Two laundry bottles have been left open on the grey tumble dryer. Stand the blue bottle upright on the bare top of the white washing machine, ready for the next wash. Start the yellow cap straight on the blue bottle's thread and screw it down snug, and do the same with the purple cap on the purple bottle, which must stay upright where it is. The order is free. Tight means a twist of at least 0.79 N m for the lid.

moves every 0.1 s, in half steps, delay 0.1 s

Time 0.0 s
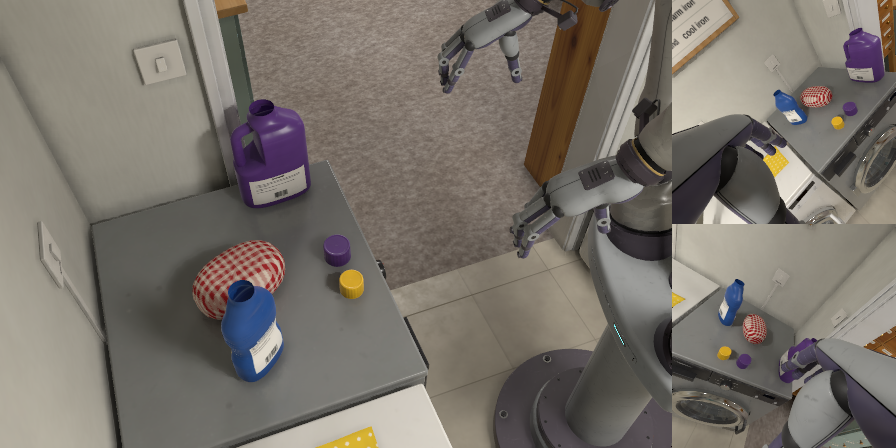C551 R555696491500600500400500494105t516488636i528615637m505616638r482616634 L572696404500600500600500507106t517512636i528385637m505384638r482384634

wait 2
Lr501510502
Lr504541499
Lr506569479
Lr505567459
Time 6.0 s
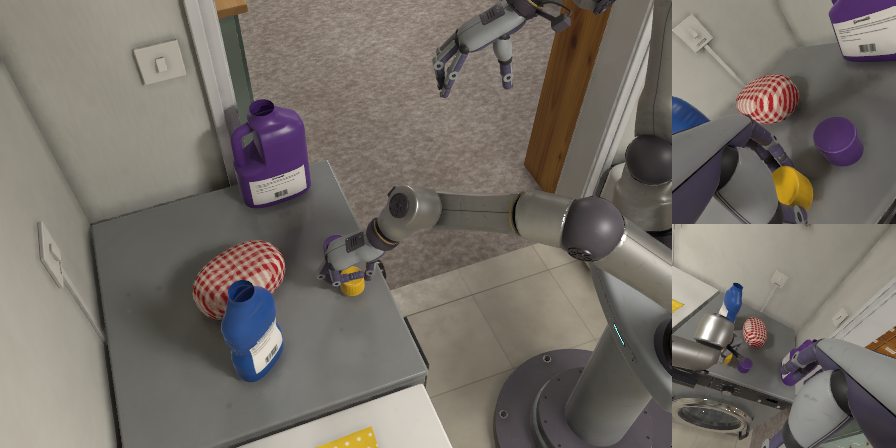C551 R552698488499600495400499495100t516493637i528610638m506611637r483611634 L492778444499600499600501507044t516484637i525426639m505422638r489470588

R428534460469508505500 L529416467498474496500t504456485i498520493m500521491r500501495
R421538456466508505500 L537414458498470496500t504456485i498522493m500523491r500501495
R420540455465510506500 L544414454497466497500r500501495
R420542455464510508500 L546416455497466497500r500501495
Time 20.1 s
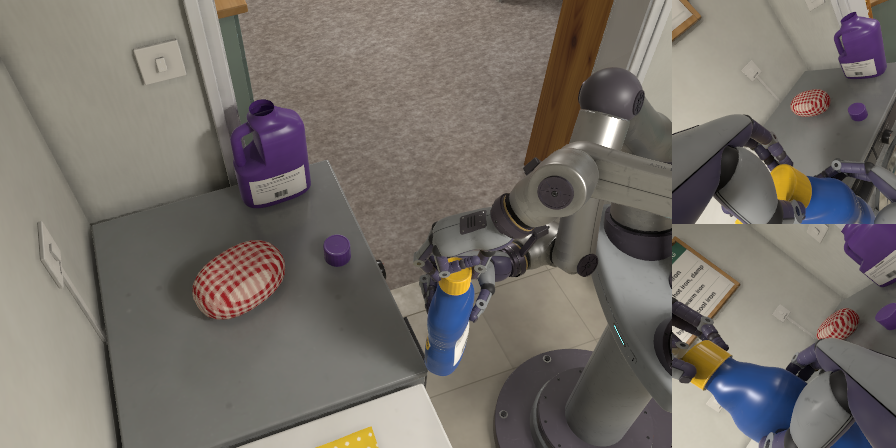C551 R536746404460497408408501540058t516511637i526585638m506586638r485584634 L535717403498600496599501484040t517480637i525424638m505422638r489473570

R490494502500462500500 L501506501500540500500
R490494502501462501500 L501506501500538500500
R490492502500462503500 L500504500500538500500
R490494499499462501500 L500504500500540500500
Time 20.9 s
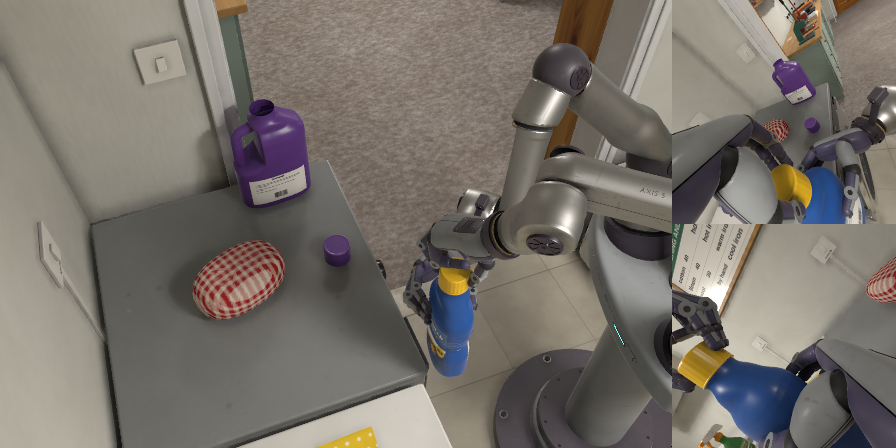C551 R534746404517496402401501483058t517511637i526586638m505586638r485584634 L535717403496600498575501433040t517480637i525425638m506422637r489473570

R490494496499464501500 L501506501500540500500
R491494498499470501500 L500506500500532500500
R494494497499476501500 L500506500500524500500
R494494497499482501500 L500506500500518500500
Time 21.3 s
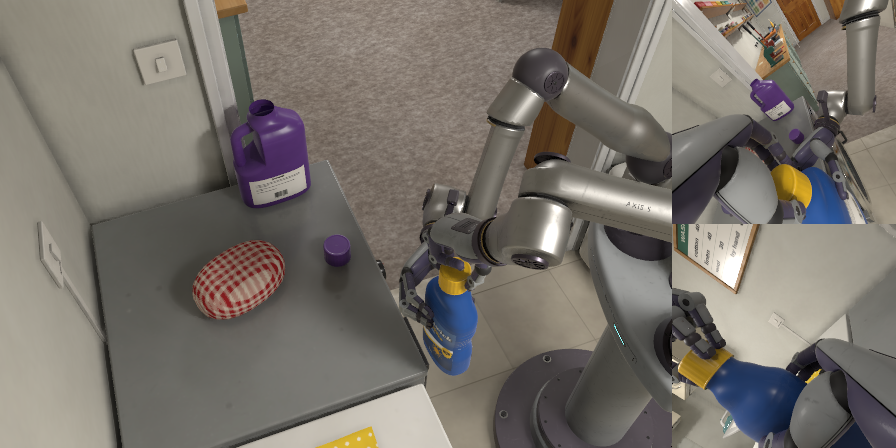C551 R534746403541497409409501459058t517511637i526586638m506586638r485584634 L536717403495600499556502417040t517480637i525425638m505422637r489473570

R496494499499488501500 L500506500500514497500
R499494499500492500500 L500506500500512497500
R499496499500492500500 L500506500500510500500
R499496499500490500500t509546488r500493499 L500506500500510500500
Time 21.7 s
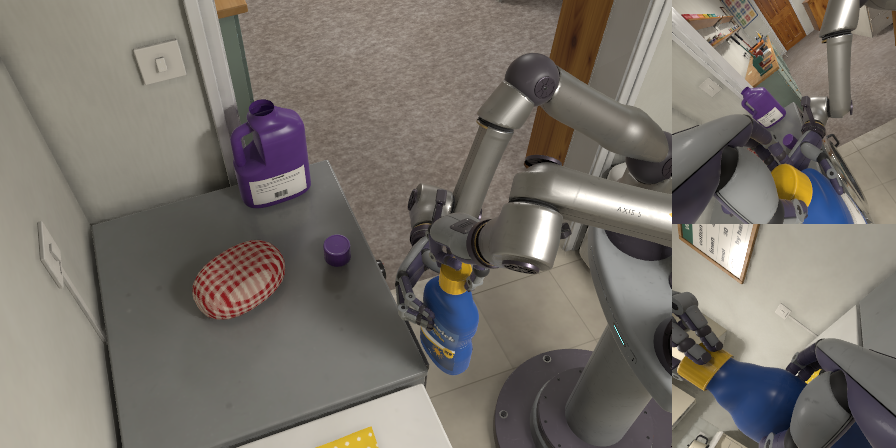C551 R533745403549497413413501451058t516511637i526585638m505586638r485584634 L536717403495600499547501412040t519480637i525424638m506423637r489473570

R499496499500490500500 L500506500500510500500
R499496499500492500500 L500506500500510500500
R499494499500490500500 L500504500500510500500t496457485
R499494499499490499500 L500504500499512499500
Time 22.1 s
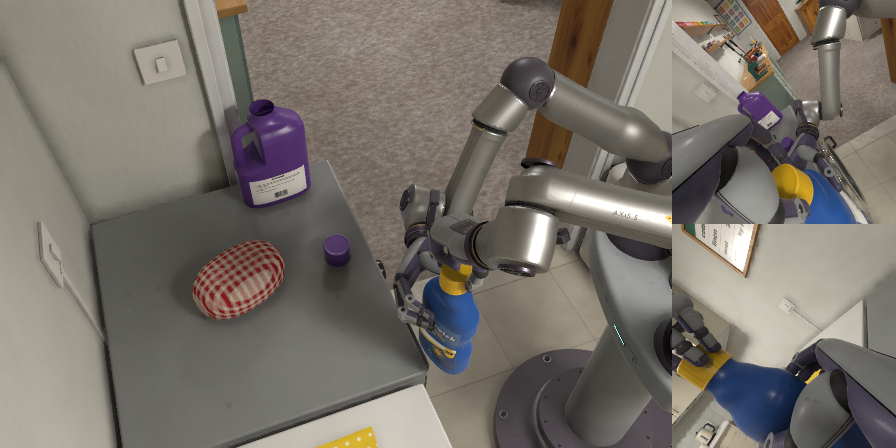C551 R533746403554497416416500446058t516511637i526585638m505586638r485584634 L536717403495600500542502409039t522480637i525424638m506424637r489473570

R499496499499490499500 L500504500499512499500
R499496499500490500500 L500506500500512500500
R499496499500490500500 L500506500500510500500t493457485
L501504501500510500500
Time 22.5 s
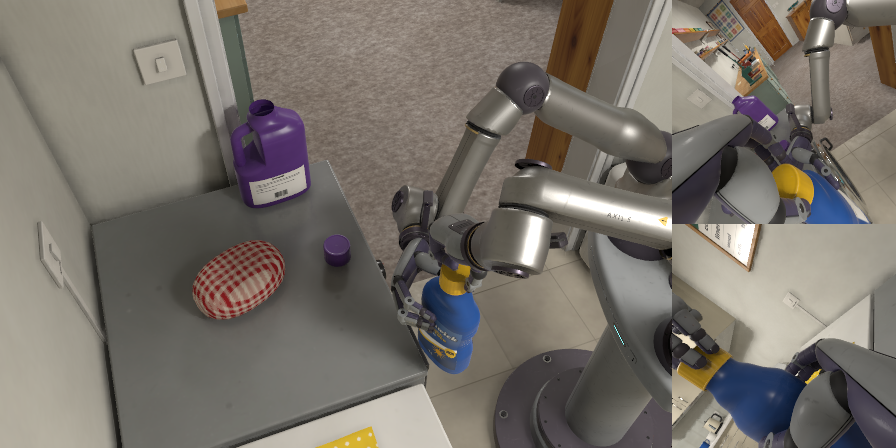C551 R533746403558497419419500442058t516510637i526585638m506586638r485584634 L536717403495600500537501407039t523480637i525424638m506425637r489473570

R500496500499494499500 L501506501
R500494500499494499500 L501506501500506500500t491457485i499520494m500522490
R500496500501494499500 L500506500499508499500
R501494499501492499500 Lt490456485i499520494
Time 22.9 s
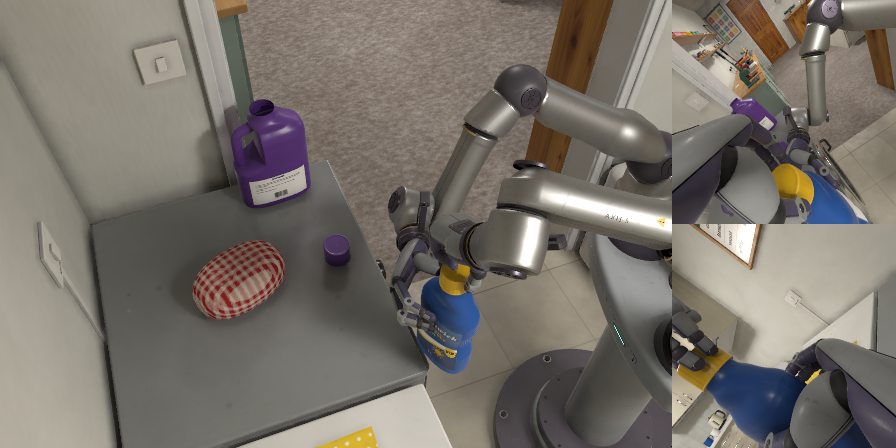C551 R533746403561497420420500439058t516510637i526585638m506586638r485584634 L536717403495600500535502406039t523480637i525424638m505425637r489473570

L500506500500508500500
R500496500499494499500 Lt489456485i499520494
R500496500499492499500 L503506500500508500500
Lt488456485i499520494
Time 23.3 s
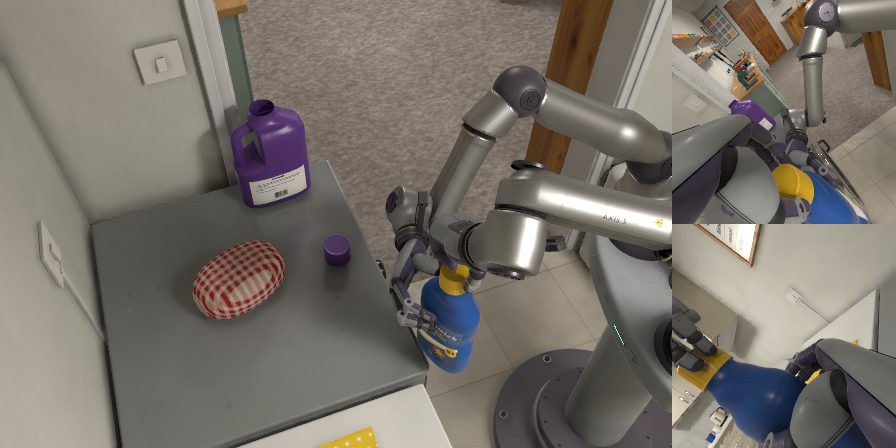C551 R533746403562497422422500438058t516510637i526585638m506586638r485583634 L536717403495600500533502406039t523480637i525424638m505425637r489473570

R501494499500494500500 L500504500499508499500
R500494500500492500500 Lt487456484i499520494
R500496500 L501506501500508500500
R501496499500492497500 L503506500500510500500
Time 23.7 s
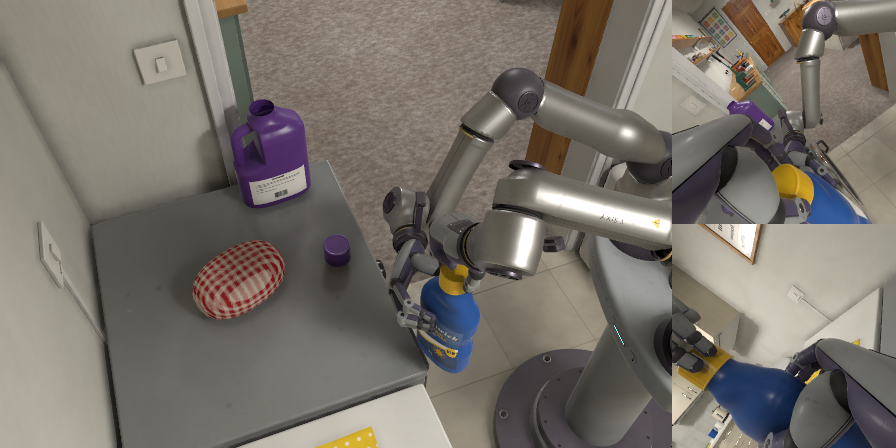C551 R533745403564497423423500436058t516510637i526585638m506586638r485583634 L536717403496600500532501405039t523480637i525424638m506425637r489473570

R501496499 Lt486456484i499520494
R500496500500492500500 L500504500499510499500
R500496500500492500500 L501504501
R500496500499492499500 L501506501500508500500
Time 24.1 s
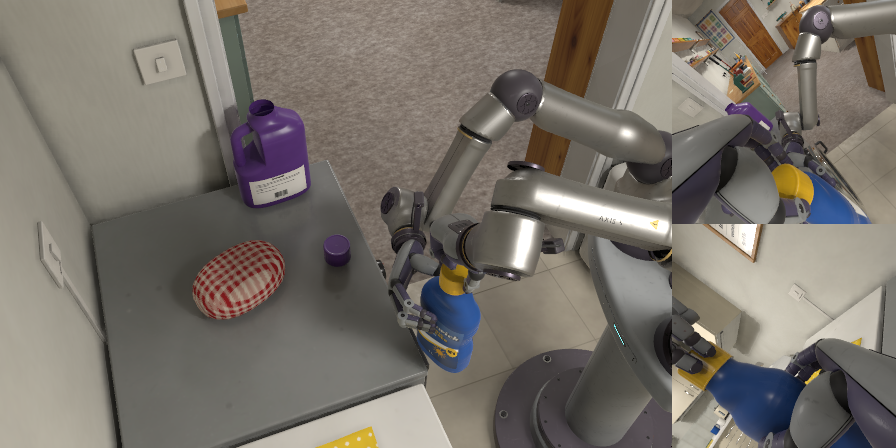C551 R533745403565498424424500435058t517510637i526585638m506585638r485583634 L536717403496600500529501404039t522480637i525424638m505425637r489473570

R501496499499492499500 L503504500500510500500
R501496499501492499500
R501496499501490499500 L501504501499510501500
R500498500500500500500 L500500500500500500500
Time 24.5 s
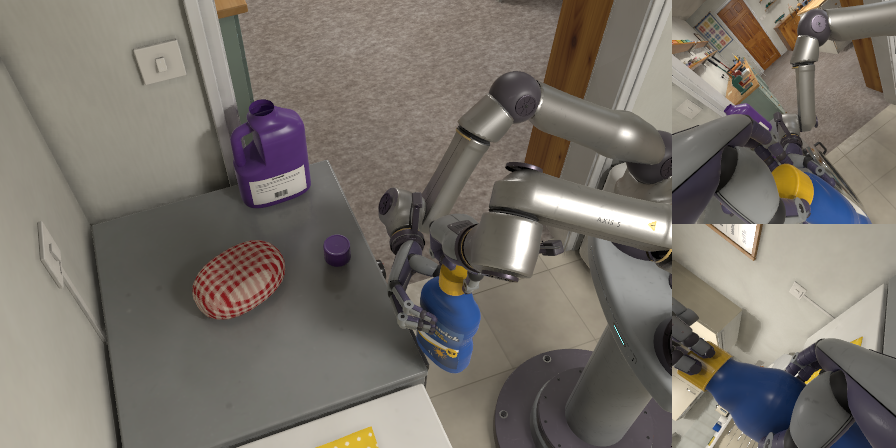C551 R533746403566498425425500434058t516510637i526585638m506585637r485583634 L536717403496600500528502404039t522480637i525424638m506425637r489473570

hold
R503496500
hold
hold
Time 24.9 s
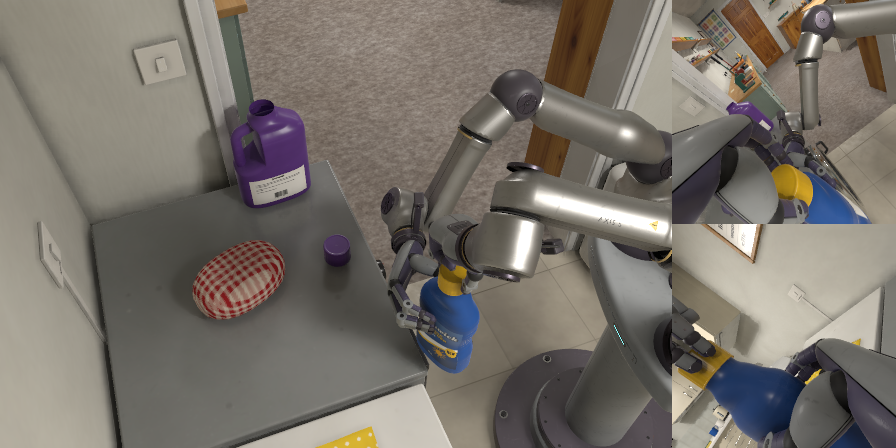C551 R532746403564498424424500436058t517510637i526585638m505585637r485583634 L535717402496600501530502405039t520480637i525424638m505424637r489473570

Rt508547488i498475494m499487497r500494499 Lt490458485i499519494m500521490
Lt494480496i500509498m500511496
Lt499500500i500499500m500499500
Lt499501500
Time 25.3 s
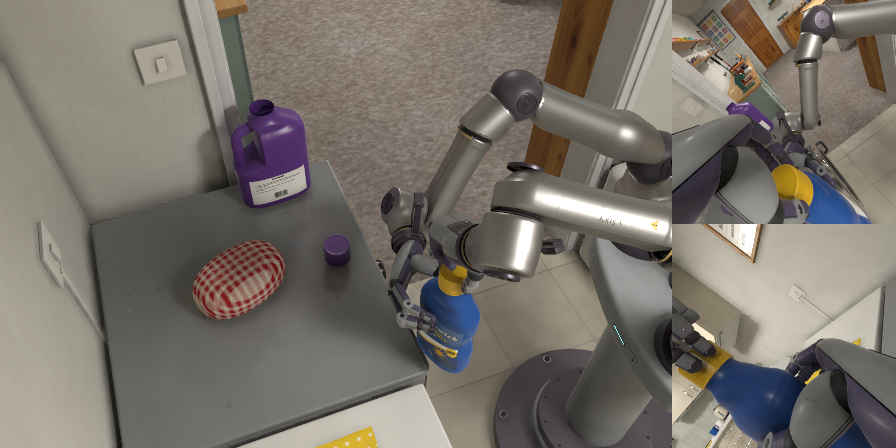C551 R533746403565498424424500435058t517510637i526585638m505585637r485583634 L536717402496600500530502405041t521481637i525424638m506424637r489473570

Lt498501500i500498500m500498500
Lt499501500i500498500m500498500
Lt499502500i500497500m500497500
Lt497506499i501491500m500491500r500499508
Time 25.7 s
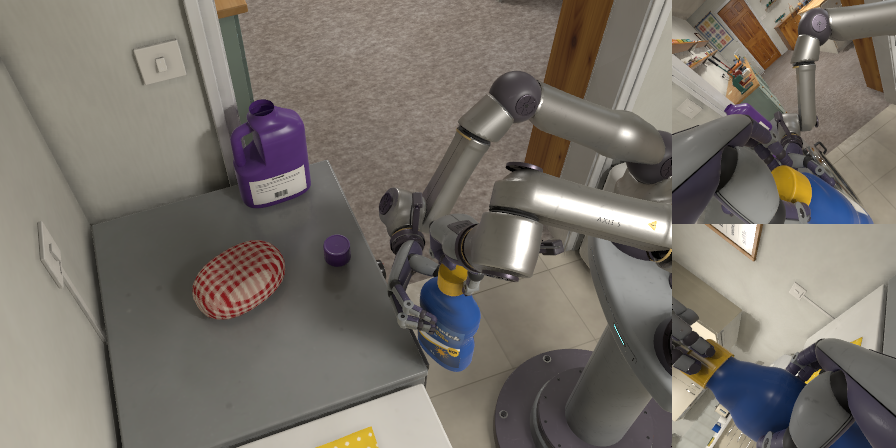C551 R533746403566498425425500434058t518510637i526585638m506585638r485582634 L536717403496600500528502404046t521483637i525422638m506421637r489473570

Lt496510499i501486500m500486501r500499510
Rt505547488i498475494m499487497r500495499 Lt497510500i501485500m500485501r500497512
Lt498506500m500491500r500498510
Lt499502500r500498507
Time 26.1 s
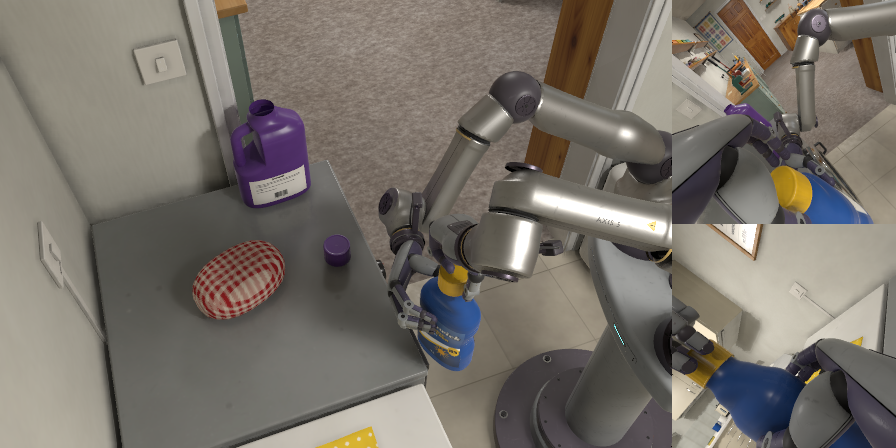C551 R533746403566498425425500434058t518510637i526585638m505585638r485582634 L536717403496600500528502404072t517494637i526406638m506405638r489471582

Lr500499504
L500488500r500500502
L500468500
L501446501t500499500r500500501
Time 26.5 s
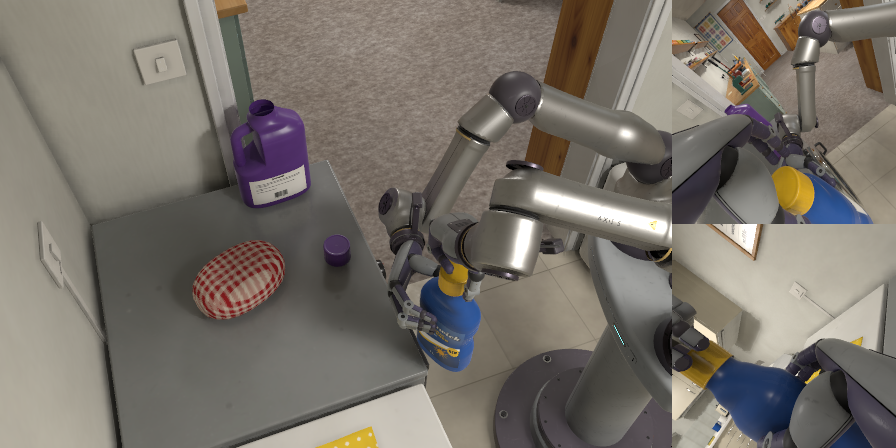C551 R533746403566498425425500434058t518510637i526585638m506585638r485583634 L536716402496600500528502404074t517495637i527404638m505404638r489469587

L503430500
R497496492 L515424492
R492494482500502497500 L532426483
R485492468 L552434472
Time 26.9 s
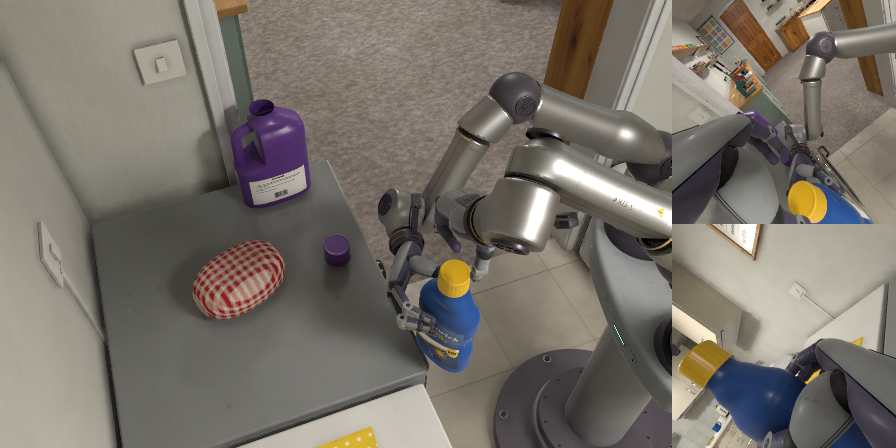C551 R532745401566498425425500434058t518510637i526585638m505585638r485583634 L538700401495600500528502404074t517494637i527404638m506404638r489470588

R481492459499502499500t505547488 L566448465
R477494447499504499500 L567460464
R472494438499506499500 L561468468
R468496428500506500500 L548476476
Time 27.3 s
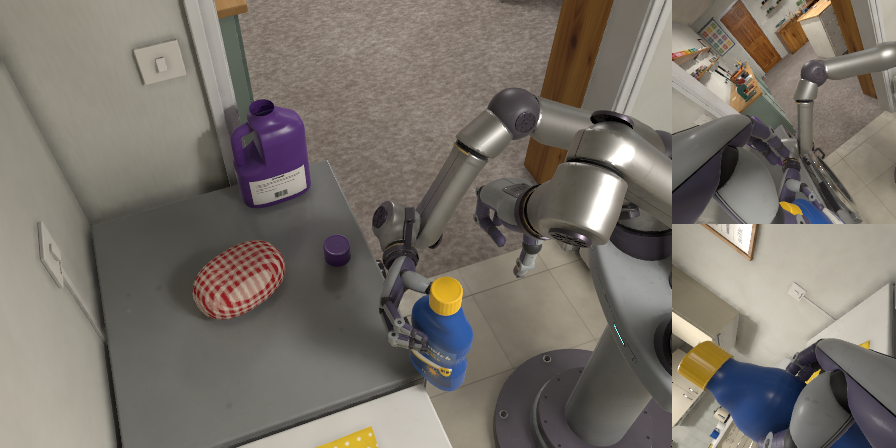C551 R527744391564496424424501435058t517510637i526585638m506585638r485583634 L551689394495600500528502404074t517494637i527404638m506404638r489470588

R464498417500508500500 L537482482
R464500414500510500500 L523490489
R469500424499510499500
R475510440499508499500 L501500501
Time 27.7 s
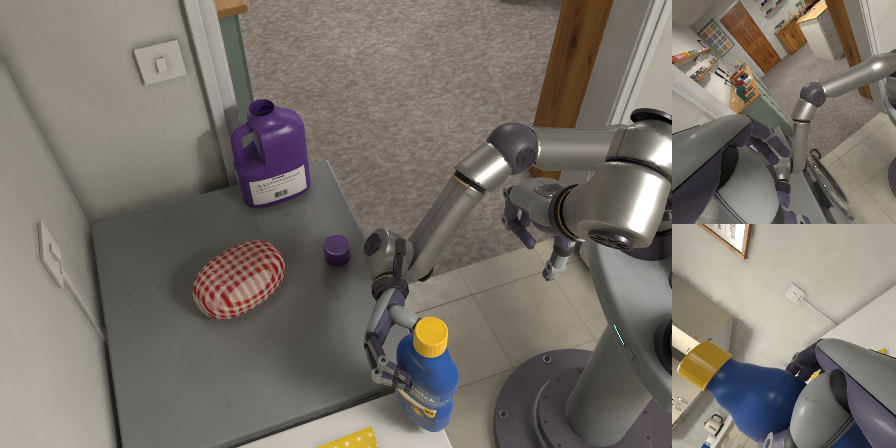C551 R520745374561497421421500439058t516510637i526585638m505586638r485583634 L558686391496600500528502404074t517494637i527404638m506404638r489470588

R484524458500506500500
R489534477501506499500
R495532490
R500524497
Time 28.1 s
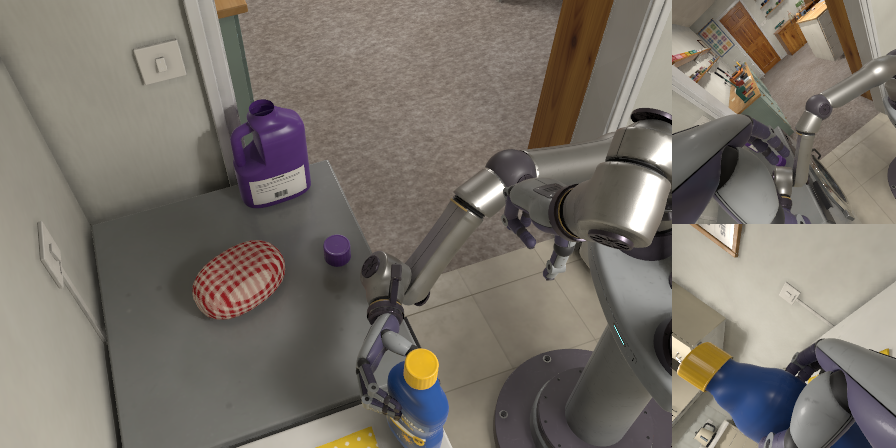C551 R516750366558497418418501442058t516510637i526585638m506586638r485583634 L558686391496600500528502404074t517494637i527404638m505404638r489470588

R500514500
R500506500
hold
hold
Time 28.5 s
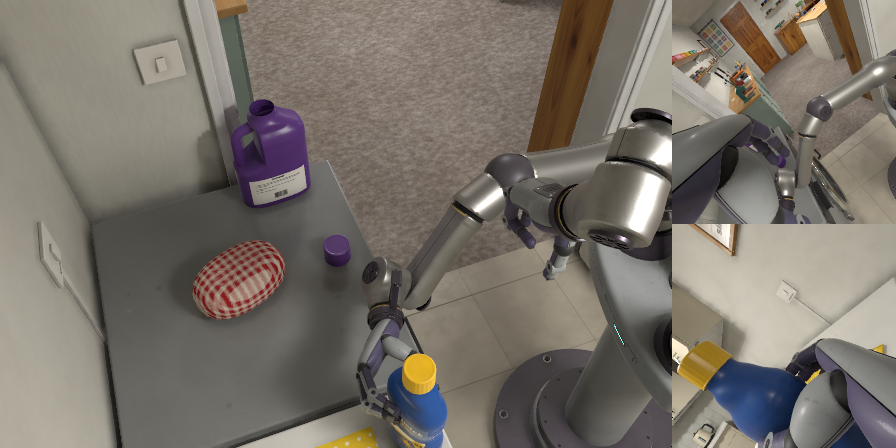C551 R516754366557496418418501443058t517510637i526585638m505586638r485583634 L558686391496600500528502404074t517494637i527404638m505404638r489470588

R500498500
hold
hold
hold
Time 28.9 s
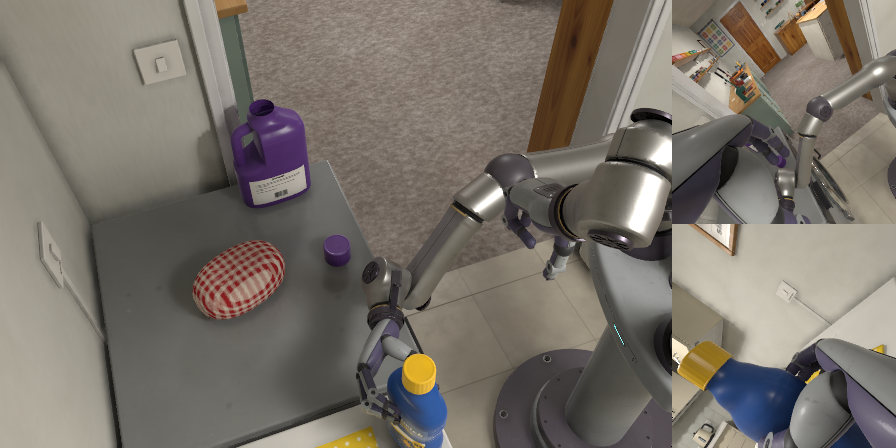C551 R516754366557497418418501443058t517510637i526585638m505586638r485583634 L558686391496600500528502404074t517494637i527404638m506404638r489470588

R500500500500500500500t504538493i499480496m499489497r500495499
Rt502515499i500492499m500496499r500498500
Rt500499500i500501500m500501500r500501500
Rt500499500
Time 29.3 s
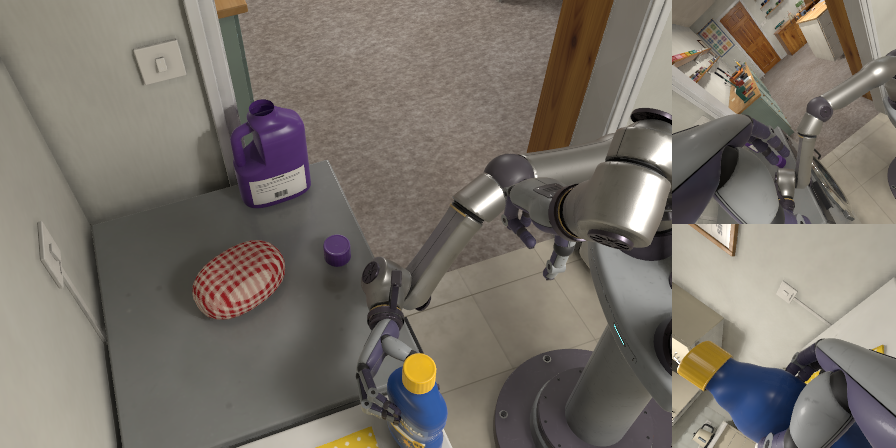C551 R516754366557497418418500443059t517509637i526585638m505586638r485583634 L558686391496600500528502404074t517494637i527404638m506404638r489470588

Rt500499500i500502500m500502500r500502500
Rt501500500i500503500m500503500r500503500
Rt501497499i500505500m500505500r499506500
Rt501495499i501510500m500510500r499511500
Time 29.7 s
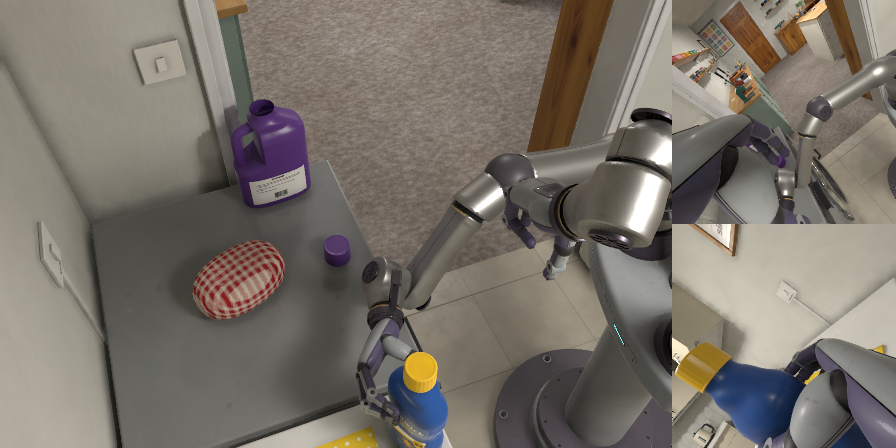C551 R516754366557497418418501443066t516506637i526588638m505589638r485586634 L558686391496600500528502404074t517494637i527404638m505404638r489470588

Rt501491500i501514500m500514500r499515500
Rt500490500i502516500m500516500r499516500
Rt500491501i501514500m500514500r499515500
Ri501508500m500508500
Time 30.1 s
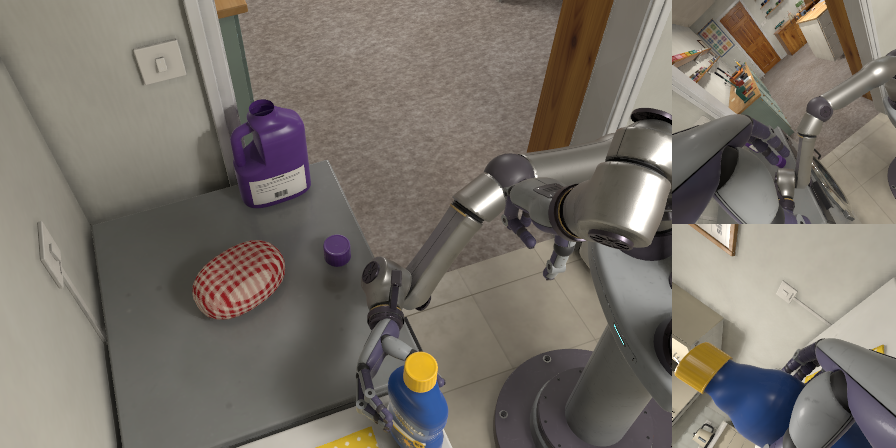C551 R516754366557497418418501443094t517495636i527605638m505606638r483604634 L558686391496600500528502404074t517494637i527404638m505404638r489470588

hold
hold
R499500501
R491498513
R480496528
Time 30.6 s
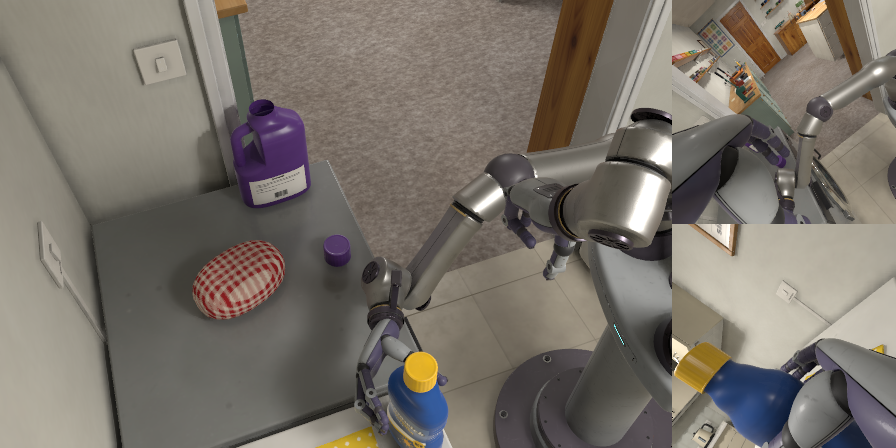C551 R516754366557497418418501443102t517492637i528611638m506611638r483611634 L558686391496600500528502404074t517494637i527404638m506404638r489470588

R468488544
R461478556
R458468562
R458462562
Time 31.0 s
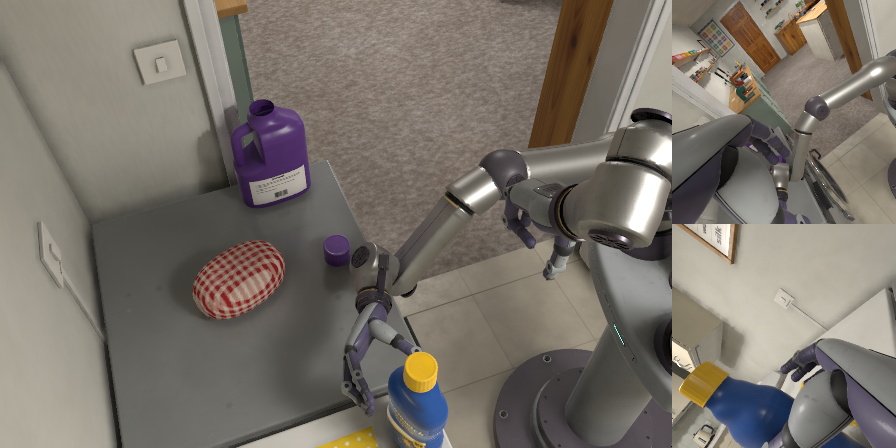C551 R510751375557497418418501443102t517492637i528611638m506611638r483611634 L558686391496600500528502404074t517494637i527404638m506404638r489470588

R462464555
R472472540
R486484522
R495494509
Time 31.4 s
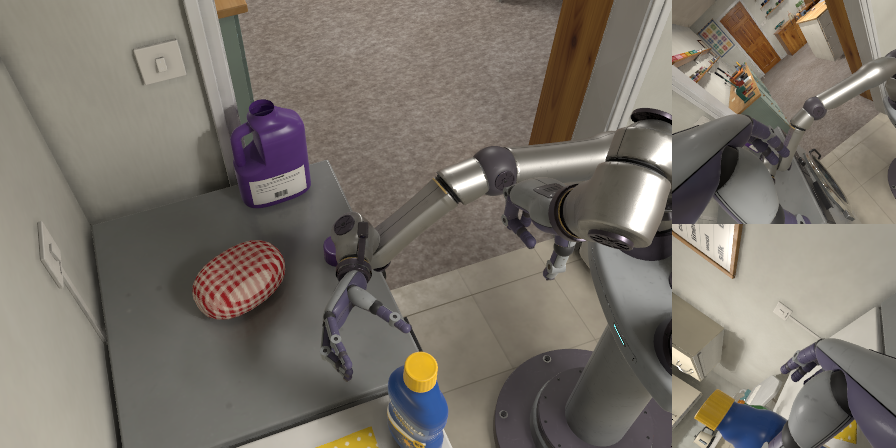C551 R502744386557497418418501443102t517492637i528611638m505611638r483611634 L558686391496600500528502404074t517494637i527404638m505404638r489470588

hold
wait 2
Rr500499500
Rt500499500i500502500m500501500r501484501
Rt500497499i500503499m500503499r504455494
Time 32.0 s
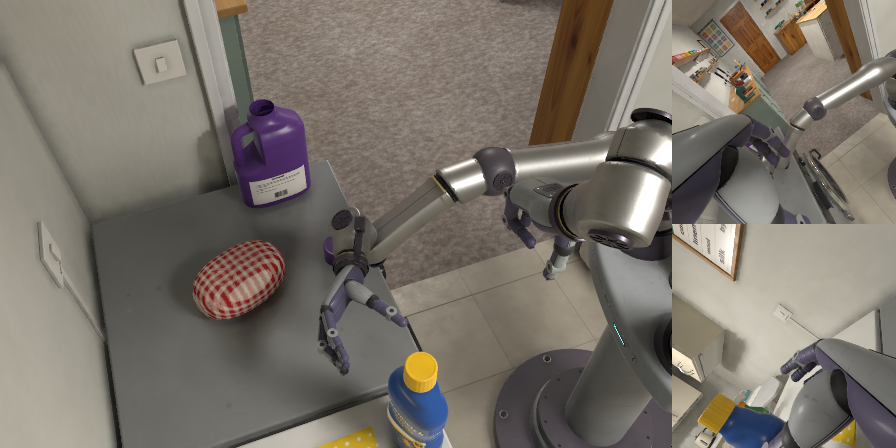C551 R501743387557497418418501443102t517492637i528611638m506611638r483611634 L558686391496600500528502404074t517494637i527404638m506404638r489470588

Rt500496499i500504499m500504500r505435474
Rm500504500r504441457
Rr502466463
hold
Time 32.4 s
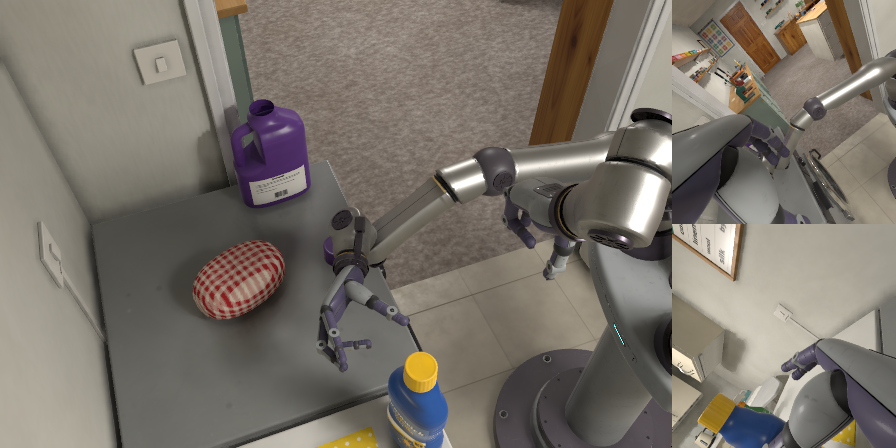C551 R501743387557497418418501443105t517488636i528615637m505615638r488544611 L558686391496600500528502404074t517494637i527404638m505404638r489470588

Rr500497492
Rt500502501i500498501m500498500
R497502506502500507500t500508501i499493501m500492500
R498502511505502515500t500512501i499489501m500488500
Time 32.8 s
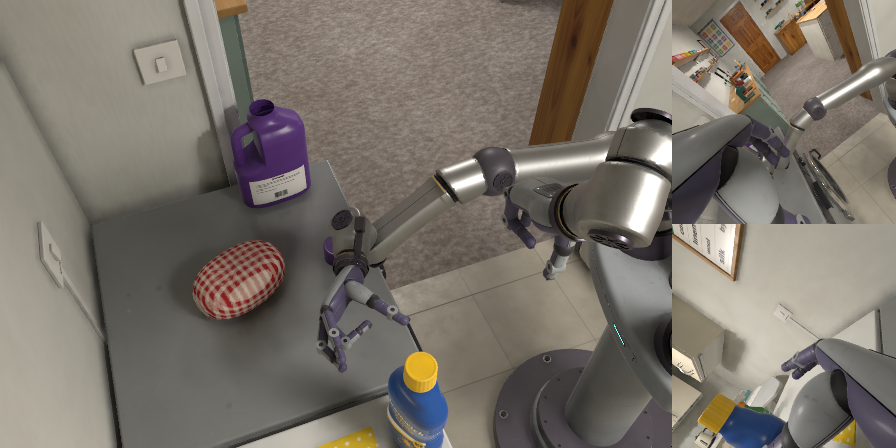C551 R501743387557497418418501443105t517488636i528615637m505616638r489531590 L558686391496600500528502404074t517494637i527404638m505404638r489470588

R498504520508504521500t500511501i499489500m500489500
R500502524510504528500i499492500m500496500
R499506528512504532500i500497500m500495500
R499506528512506535500t500498499m500498500
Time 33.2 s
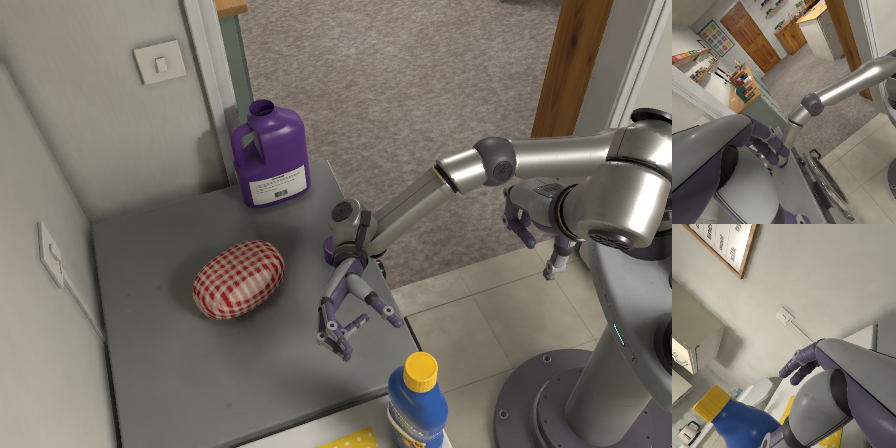C551 R501744391555510417417491444084t517502639i527602638m506603638r489531589 L558686391496600500528502404074t517494637i527404638m506404638r489470588

R500506530512506535500t500510501i499492500m500490499r500499497
R500506530513504533500t500502500i500499500m500499500r500499500
R500508530513504533500t500500499
R502508531513504533500t500496499i500502500m500502500r500500501
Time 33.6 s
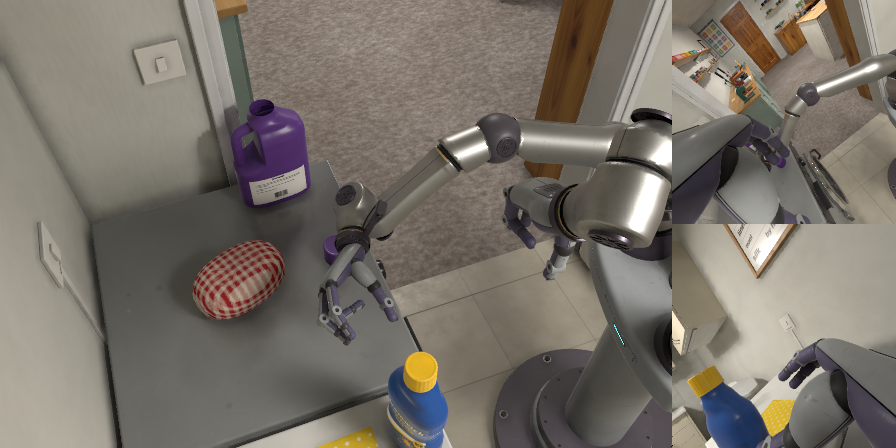C551 R501747397546530417420475446074t517506638i527596638m505597638r489530587 L558686391496600501528502404074t517494637i527404638m506404638r489470588

R500506533515504535500t500510500i500493500m500493499r500500497
R500506533515504535500t500499500i500501500m500501500r500501500
R502508531513504533500t500498499
R500508530513504533500t500495499m500504500
